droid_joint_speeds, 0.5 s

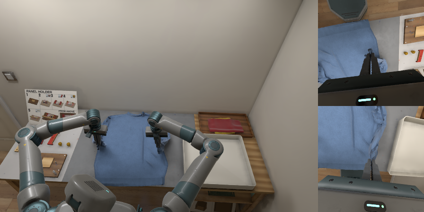R joints 91 39 -84 105 -91 99 -113, 599 -206 237, 3 -8 -100, -1 -100 8, 3. L joints 92 36 -86 106 -91 99 -110, 593 181 236, 2 9 -100, 0 100 9, 5. Torso joints 740. Base. Camera -168 -234 1349, 71 3 -70, 5 -100 2

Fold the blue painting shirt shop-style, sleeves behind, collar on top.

[-0.14, 0.07, -0.07, 0.32, -0.20, -0.11, 0.25, 0.97, -0.14, 0.03, -0.07, 0.32, -0.19, -0.10, 0.28, 0.98, 0.000, 0.000, 0.000, 0.000]
